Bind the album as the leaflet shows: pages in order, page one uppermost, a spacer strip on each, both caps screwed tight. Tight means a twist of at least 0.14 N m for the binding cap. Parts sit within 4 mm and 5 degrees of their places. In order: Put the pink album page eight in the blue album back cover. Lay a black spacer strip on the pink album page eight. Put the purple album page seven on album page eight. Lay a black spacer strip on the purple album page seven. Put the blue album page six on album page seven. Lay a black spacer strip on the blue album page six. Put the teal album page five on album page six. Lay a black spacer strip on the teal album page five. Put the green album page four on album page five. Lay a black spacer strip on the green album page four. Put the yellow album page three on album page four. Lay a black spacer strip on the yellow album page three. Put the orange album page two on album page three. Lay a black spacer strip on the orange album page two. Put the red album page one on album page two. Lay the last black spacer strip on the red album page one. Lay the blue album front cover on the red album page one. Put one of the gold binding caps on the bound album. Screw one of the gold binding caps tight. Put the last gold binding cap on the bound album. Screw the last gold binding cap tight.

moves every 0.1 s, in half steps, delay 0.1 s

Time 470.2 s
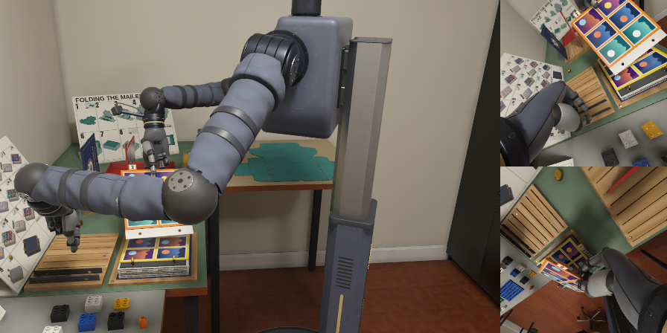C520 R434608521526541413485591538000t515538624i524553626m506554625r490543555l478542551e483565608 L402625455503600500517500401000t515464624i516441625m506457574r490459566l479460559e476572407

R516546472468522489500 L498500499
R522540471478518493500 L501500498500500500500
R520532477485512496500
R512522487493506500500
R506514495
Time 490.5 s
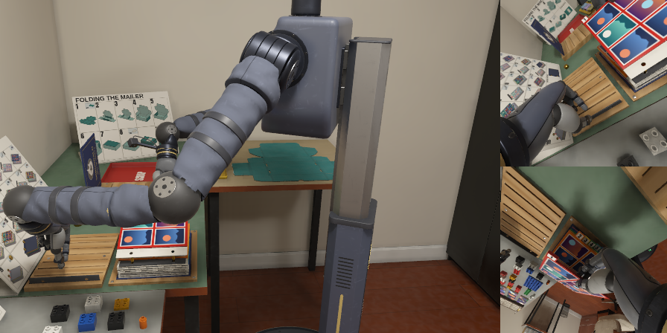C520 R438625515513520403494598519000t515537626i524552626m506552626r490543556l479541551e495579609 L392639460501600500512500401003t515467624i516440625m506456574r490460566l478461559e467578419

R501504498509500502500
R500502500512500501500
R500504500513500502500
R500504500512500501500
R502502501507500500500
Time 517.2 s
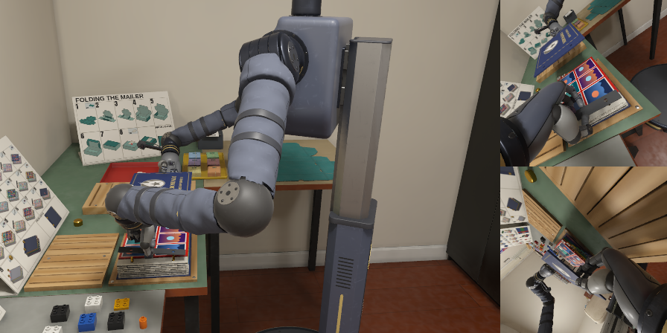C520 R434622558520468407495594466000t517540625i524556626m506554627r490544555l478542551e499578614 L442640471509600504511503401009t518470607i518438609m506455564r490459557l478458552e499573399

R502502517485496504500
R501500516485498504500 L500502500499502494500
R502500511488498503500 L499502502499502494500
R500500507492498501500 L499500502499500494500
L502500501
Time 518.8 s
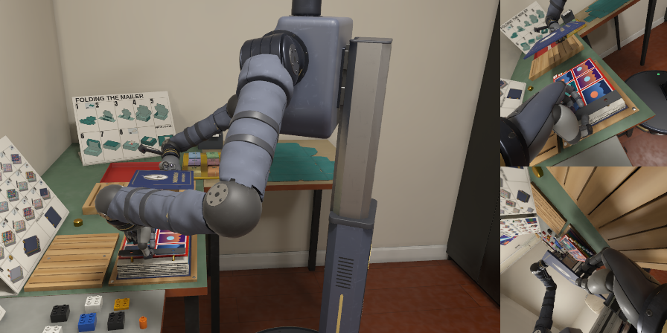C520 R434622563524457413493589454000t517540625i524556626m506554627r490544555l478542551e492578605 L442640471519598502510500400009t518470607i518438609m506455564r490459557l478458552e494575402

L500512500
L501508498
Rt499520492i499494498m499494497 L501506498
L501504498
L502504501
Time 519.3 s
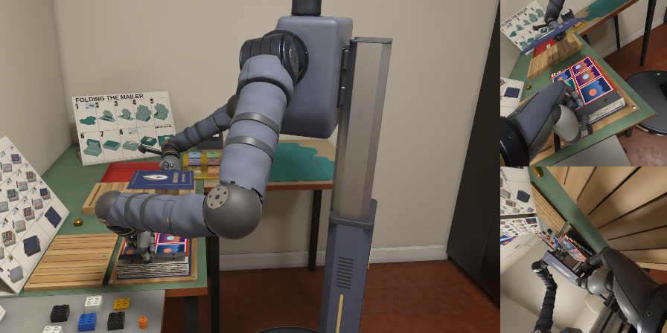C520 R434622563524457413493589454000t517540625i524556626m506555627r490544555l478542551e492578605 L442643471520598503510501400009t518470607i518438609m506455564r490459557l478458552e494576403

L502504501
L502504501
L499504502
L500506500
L500506500t498497498i501506497r500499500
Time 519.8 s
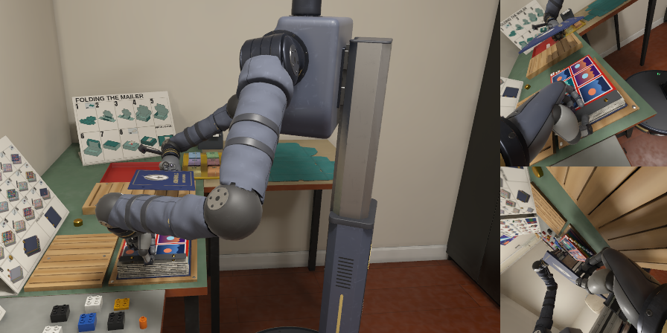C520 R434622563524457413493589454000t517541625i524556626m506555627r490544555l478542551e492578605 L442645471520598503510501400009t518470607i518438609m506455564r490459557l478458552e494577403

hold
hold
hold
Lt500499499i501503499
R502498501498500499500 Lt500500499i500501500
R502498501500500497500 Lt500502500i500498500
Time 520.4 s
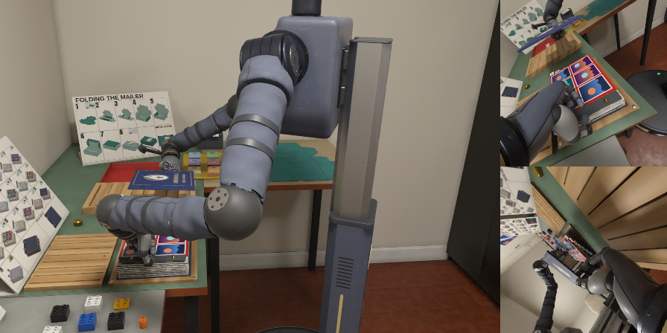C520 R434622563524457413493589454000t517541625i524556626m506555627r490544555l478542551e492578605 L442645471520598503510501400009t517470607i518438609m506455564r490458558l478458552e494577403

R502500501501502496500 L500496500t499503500i499497500
L500476500t499505500i499494499m500500501r500500501l500500501
R502500501500502497500 L498454499t499507500i499491499m500501505r500502503
R502498501 L477446490500498503500m500501507r500503504l501503503
R502498501501500496500 L453450480500498507500t500503500m500501507r500503504l500501503
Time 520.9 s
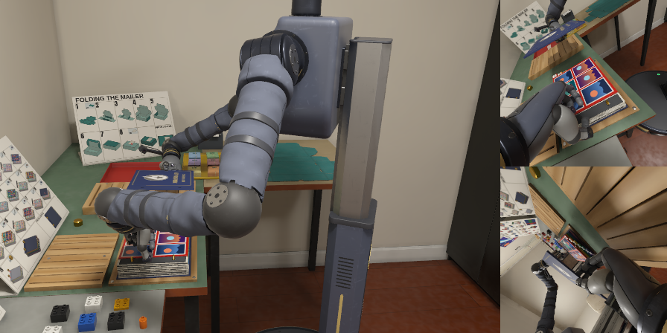C520 R434622563522457412495589455000t517541625i524556626m506555627r490544555l478542551e493579606 L442640471520598503510501400017t516476607i517432608m506455566r490459559l478458553e494574402

R500498500501500496500 L430462473497500510500l500501502
R500500500500502497500 L417474468499500512500m500500503r500500502l500500502
R501500498500502497500 L411480466499498512500
L410478467498498513500r500500502l500500502
L411478469498498513500r500500502
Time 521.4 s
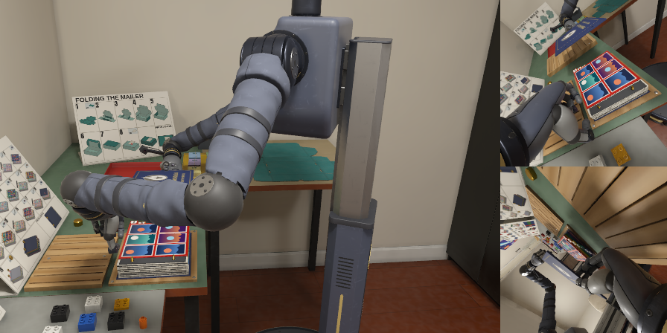C520 R434622563519457412498590456000t517541625i524556626m506555627r490544555l478542551e494579608 L422630463511599502511501401022t516479607i517427608m506456574r490461563l478460557e485572402

L416480469498498513500r500499501l500500502
L434486475497500510500r500499501
L456488482498500506500r500499501l501500501
Rt500520492m500494498 L480492490499498504500
Ll501501501
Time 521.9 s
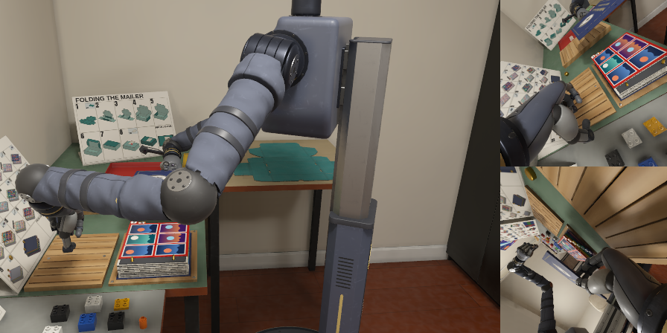C520 R434622563519457412498590456000t517541625i524556626m506555627r490544555l478542551e494579608 L402626456501600500512500401022t516479607i517427608m506456574r490460565l478460559e475572407

hold
L500500500
R500500497
R502502481503500500500
R504502461507500500500
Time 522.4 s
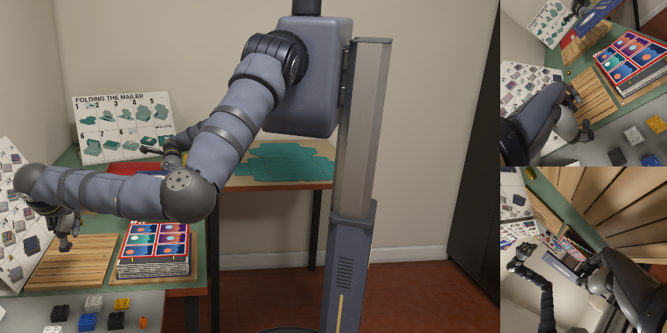C520 R434622563519457412498590456000t517541625i524556626m506555627r490544555l478542551e494579608 L401625456500600500513500401022t516479607i517427608m506456574r490460566l479461560e475572407

R504500441509498502500
R505502426512498501500e514504511
R505502414516500502500e513504510
R504502408517500500500e506504499
R508502409516498502500
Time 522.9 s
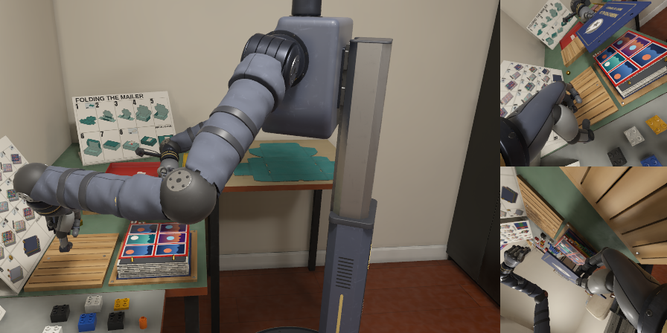C520 R435623546520467408497594466000t517541625i524557626m506555627r490544555l478542551e499581611 L401625456500600500513500401022t516479607i517427608m506456574r490460566l479461560e475572407

R509502417518498503500
R506500435516500502500
R503500452514502501500
R504500465514500501500
R503500472513500502500
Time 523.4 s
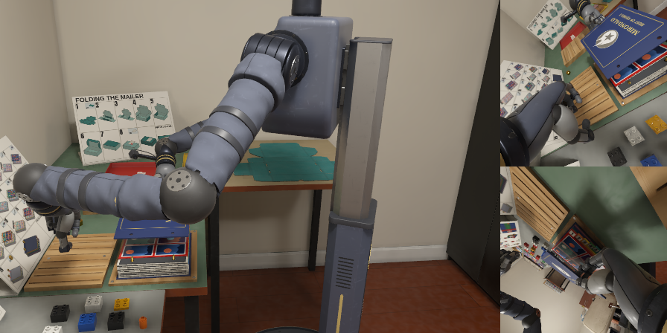C520 R437625525521482404496598481000t517541625i524557626m506555627r490544555l478542551e497581609 L401626456500600500513500401022t516479607i517427608m506456574r490460566l479461560e475572407

R502500477510500503500
R502502481507500500500
R501504488504500501500
R502506497
R502508501
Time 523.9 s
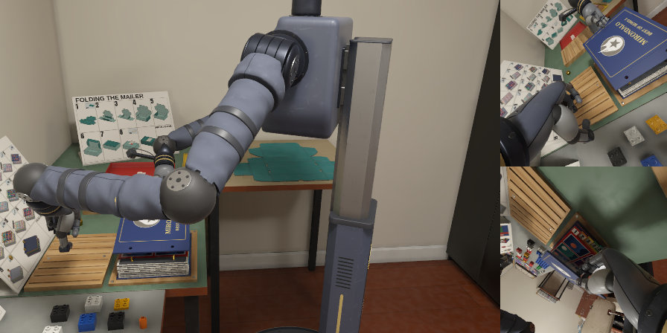C520 R437626519522492403494599490000t517541625i524557626m506555627r490544555l478542551e495580608 L401625456500600500513500401022t516479607i517427608m506456574r490460566l479461560e475572407

R500506503
R499504502
hold
hold
hold
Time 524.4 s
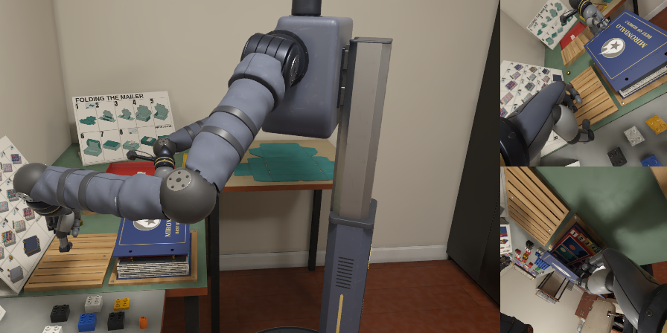C520 R437627519522492403494599491000t517541625i524557626m506555627r490544555l478542551e495580607 L401625456500600500513500401022t516479607i517427608m506456574r490460566l479461560e475572407

R502506501 L519486492500496500500
R502514501501498498500 L540470480500488500500
R502512501 L560452470500480500500e566458442
R503506500504500501500 L575440466500476500500e587468447
R503504500509500502500e491488506 L579436464500476500500e599480461
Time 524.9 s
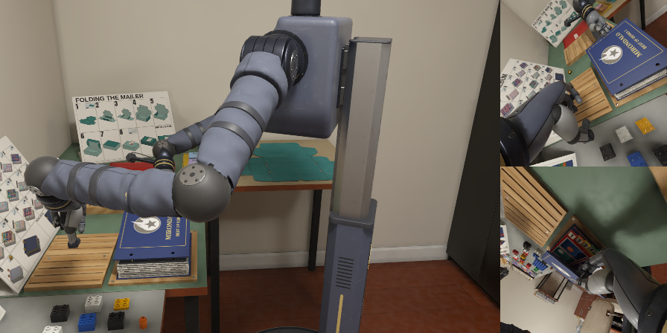C520 R437630520523493403495599491000t517541625i524557626m506555627r490544555l478542551e495581606 L409619452500600500522500402022t516479607i517427608m506456574r490460566l479461560e484566399

R499504502512500501500 L578438463500476500500e601490475
R499504502512500501500 L580438463501474498500e606502489
R500504500512500501500 L584434461500472497500
R500504500512500501500 L585430456500472497500
R500502500509500502500t501519493m500492497 L584430458500472497500
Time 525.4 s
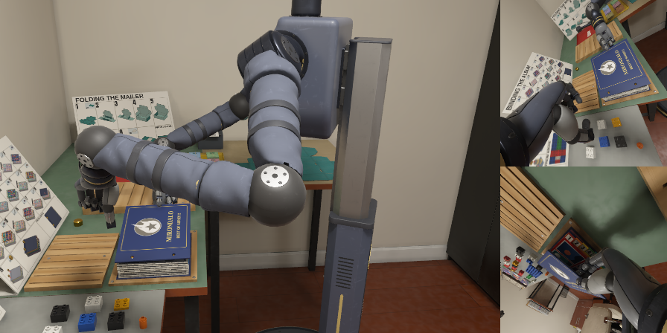C520 R437631520523503403494600502000t517542625i525557627m506556627r490544555l478542551e493578608 L431601441499600500545501410022t516479607i517427608m506456574r490460566l479461560e513565393

R502500501504500501500 L580434460500472497500
R500500500503500500500 L576438462500474497500
L562450467500480497500e551526536
R500500500 L545466476500486497500e529530532
L524482488501492498500
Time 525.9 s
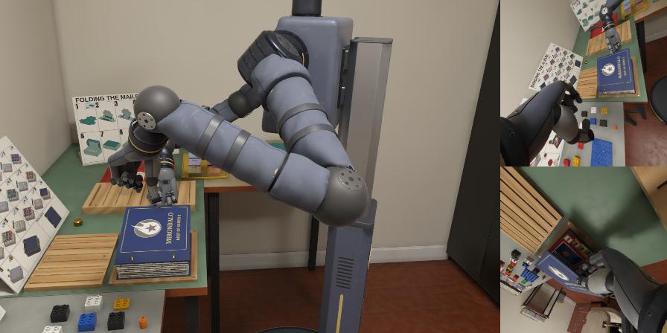C520 R437632520523508403493600507000t517542625i525557627m507556628r490544555l478542551e492576608 L452584431499600500565500424022t516479607i517427608m506456574r490460566l479461560e536569401

L508494496
hold
hold
R500502500507500500500t501512495i499495498m499494497
R502504501516502502500t500503499i500499499m500499499
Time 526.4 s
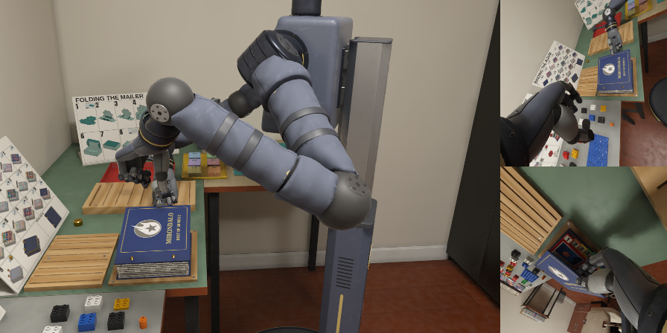C520 R437632520523508403493600507000t517542625i525557627m507556628r490544555l478542551e492576608 L455582429500600500567500426022t516479607i517427608m506456574r490460566l479461560e538571403

R501504498518502503500t500499500i500501500m500501500
R501504498519502502500t500498500i500502500m500502500
R501504498520500503500t500496500i499503500m500503500
R500504500520500503500t499494500i500505500m500505500r500499501l500500501
R500506500520502503500t499491500i499507499m499508498r500498504
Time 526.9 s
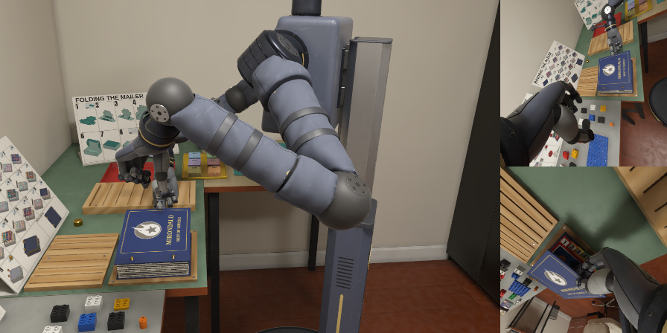C520 R438634519521525405491597523005t517540625i525560626m507559628r490544555l478542551e488572609 L455582429500600500567500426022t516479607i517427608m506456574r490460566l479461560e537571403

R500504497520502503500t499493500i499504499m499506497r500496505l501498505
R501504498519500502500t499496499i499501499m499502497r500498506l500499503
R500504500519500502500m500498499l501497504
R500506500520502503500m500497500r500499503l501498503
R501504498520502503500i500498499r500500502l501499503
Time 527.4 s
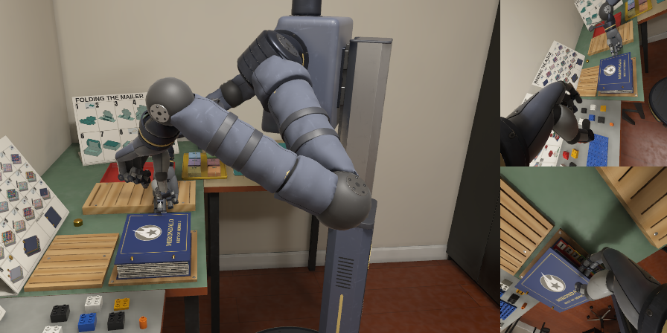C520 R438636519520542412490591541019t516531624i524566626m506566625r490540562l478540556e484567607 L455582429500600500567500426022t516479607i517427608m506456574r490460566l479461560e537571403

R503504500520500503500i500499500m500498500r500500502e478478486
R500504503520500503500m500498500
R498502509518500503500m500498500r500500502l500500501
R498498519518500503500i500499500
R498486526518502503500i500498500m500498500
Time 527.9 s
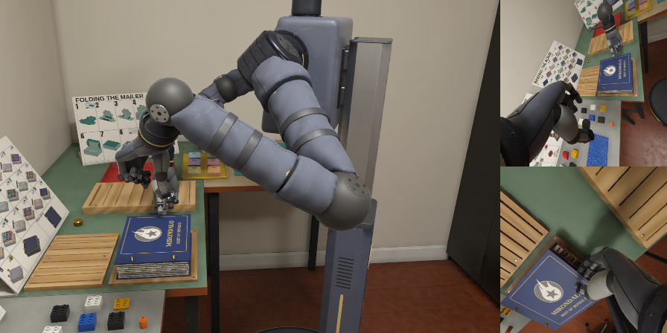C520 R437638521517559421487581557018t516531624i524565625m506563625r490540565l479539559e479562604 L455582429500600500567500426022t516479607i517427608m506456574r490460566l479461560e537571403

R498472533513504502500m501500500
R493448542509508502500m500501500
R491428546503512500500e504452545
R491434538500510500500
R494454528500506500500
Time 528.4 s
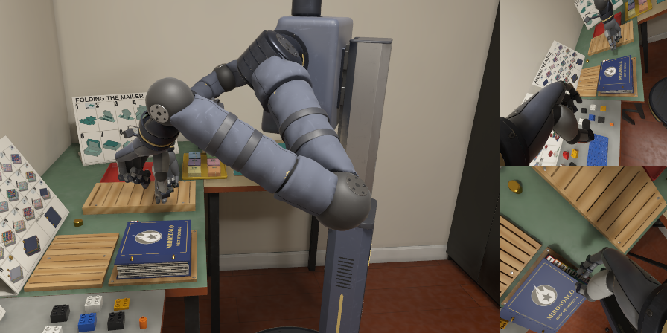C520 R436627531511567427490574566016t516531624i524563625m506563625r490540566l479538559e478553611 L455582429500600500567500426022t516479607i517427608m506456574r490460566l479461560e537571403

R498476513
hold
hold
hold
hold
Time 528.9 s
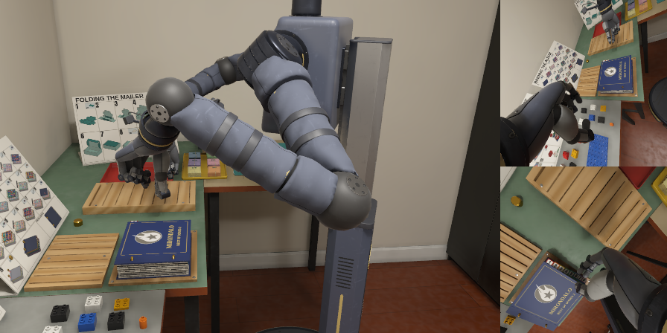C520 R435621534509567426491574567017t516531624i524563625m506563625r490540566l479538559e479549615 L455582429500600500567500426022t516479607i517427608m506456574r490460566l479461560e537571403

B500500505
B500500513
B500500523
B500500533
L502500497 B500500541
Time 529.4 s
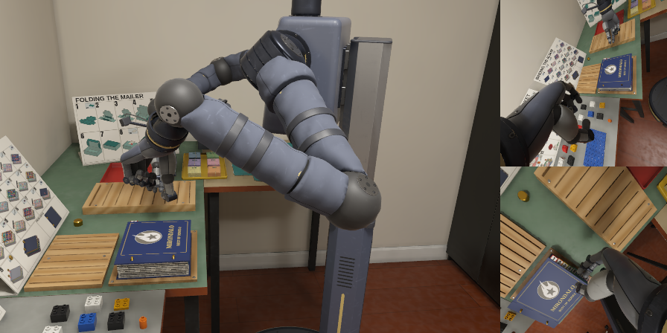C520 R434621529513567427488574566017t516531624i524563625m506563625r490540566l479538559e475549612 L459582425500600500571500429022t516479607i517427608m506456574r490460566l479461560e541571403

B500500549
R501500498 L501500498500498500500 B500500556
B500500562
R500500497 B500500568
B500500573
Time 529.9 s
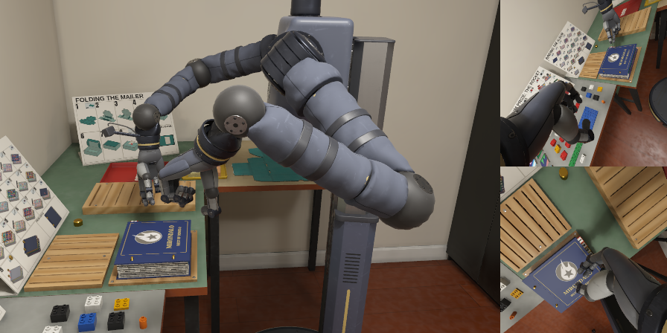C520 R433621506528567431475574562017t516531624i524563625m506563625r490540566l479538559e457549597 L479582409500600500584500446022t516479607i517427608m506456574r490460566l479461560e563571405

B500500576
B499500578
B499500580
R502498501 B500500581
B500500580
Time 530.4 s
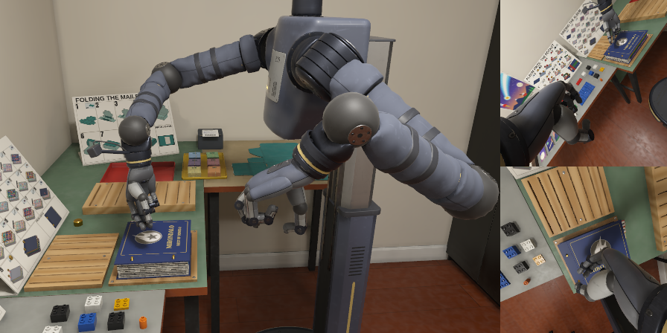C520 R440621473547567443458574552017t516531624i524563625m506563625r490540566l479538559e437549568 L513582395500600500596500474022t516479607i517427608m506456574r490460566l479461560e594571415

L500500500 B500500577
B500500574
B500500570
B499500565
B499500559
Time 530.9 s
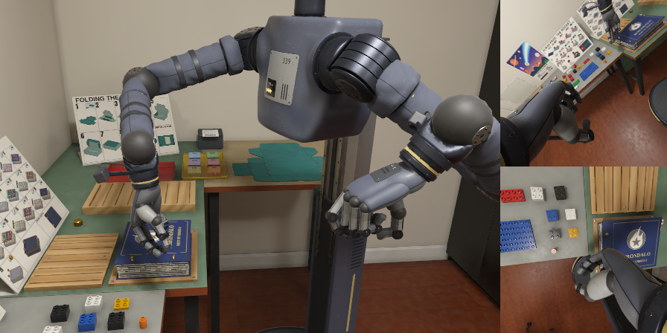C520 R456621445561567458445574538017t516531624i524563625m506563625r490540566l479538559e426549535 L548582391500600500600500502022t516479607i517427608m506456574r490460566l479461560e620571433

B500500552
R499500502 B500500544
B500500536
L497498500 B500500527
R499500502 B500500518
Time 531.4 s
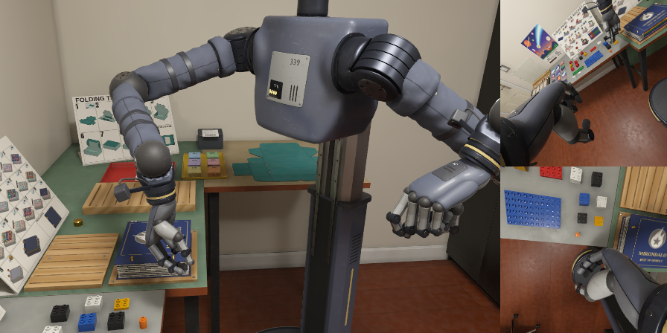C520 R469621431568567469439574528017t516531624i524563625m506563625r490540566l479538559e424549512 L569582393500600500598500519022t516479607i517427608m506456574r490460566l479461560e634571449

R498500503 L497500500 B500500508
hold
hold
hold
hold
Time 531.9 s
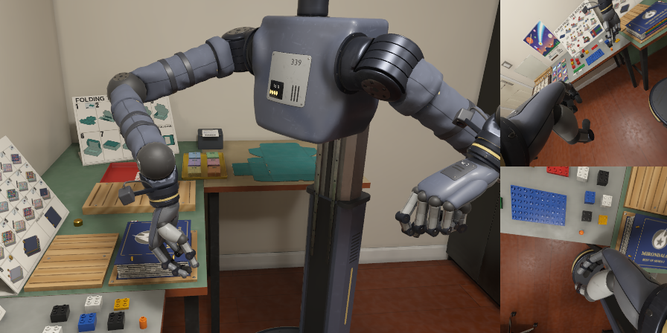C520 R471621430568567471438574526017t516531624i524563625m506563625r490540566l479538559e424549509 L571582394500600500598500522022t516479607i517427608m506456574r490460566l479461560e636571452

hold
R476504512495494494500t499493500i500506500m500506500
R449508524490488487500t499489500i500510500m500510500
R425514536483482482500i500509500m500509500
R414516545479480482500
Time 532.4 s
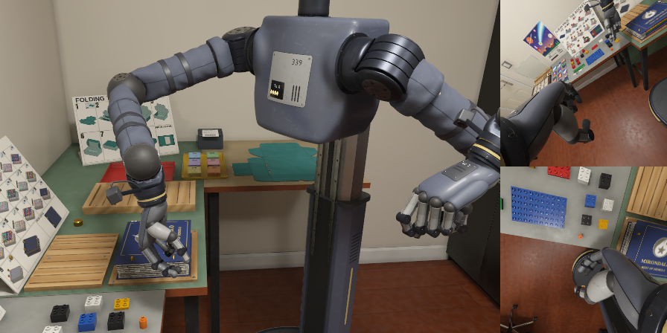C520 R464622433574561472442579518032t515524624i524570625m506570625r490540566l479538559e421550515 L572582393500600500598500521022t516479607i517427608m506456574r490460566l479461560e636571452

R409516552475478484500
R412514554472478487500
R416516562470478493500e493512582
R418516566468478499500e497508578
R420516567466478505500
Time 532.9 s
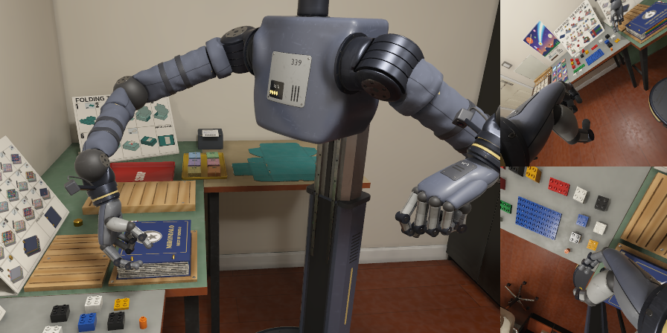C520 R440626448586545476451586486038t514520624i524573625m506573625r490540566l479538559e417555538 L572582394500600500598500522022t516479607i517427608m506456574r490460566l479461560e636571452

R423518570466476509500
R428520573466476515500
R430520577466478519500
R428518579466478525500
R429518582468476529500e512500557
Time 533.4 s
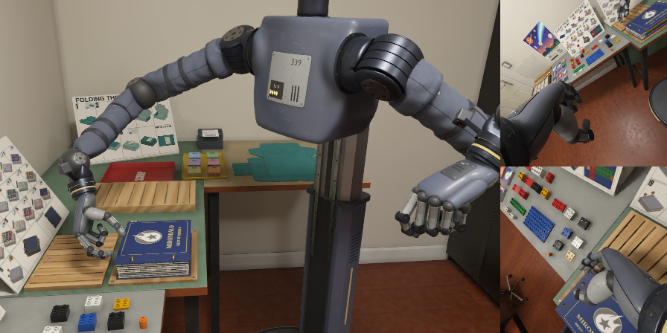C520 R419631469585549479448569450038t514520624i524573625m506573625r490540566l479538559e420559558 L571582394500600500598500522022t516479607i517427608m506456574r490460566l479461560e636571452

R432516581470474533500
R435516581472474537500
R440514580476472539500
R443514580479470542500
R446514579480468543500
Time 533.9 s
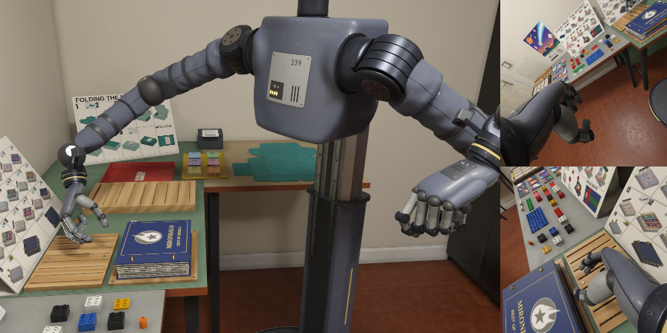C520 R400636491569570484447534422038t514520624i524573625m506573625r490540566l479538559e424560572 L571582394500600500598500522022t516479607i517427608m506456574r490460566l479461560e636571452

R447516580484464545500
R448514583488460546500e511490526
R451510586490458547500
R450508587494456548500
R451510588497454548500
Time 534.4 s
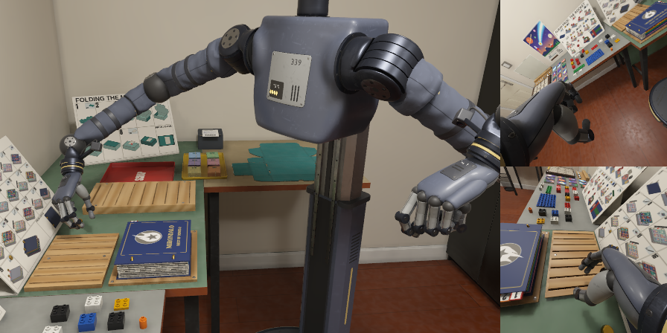C520 R384640514538592493471504404038t514520624i524573625m506573625r490540566l479538559e427559580 L571582394500600500598500521022t516479607i517427608m506456574r490460566l479461560e636571452

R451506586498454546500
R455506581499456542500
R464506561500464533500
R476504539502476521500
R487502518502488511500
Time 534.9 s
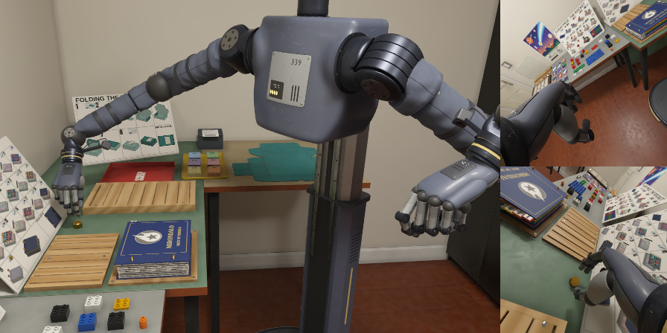C520 R371642535503600499509499400038t514520624i524573625m506573625r490540566l479538559e429558583 L571582394500600500598500522022t516479607i517427608m506456574r490460566l479461560e636571452

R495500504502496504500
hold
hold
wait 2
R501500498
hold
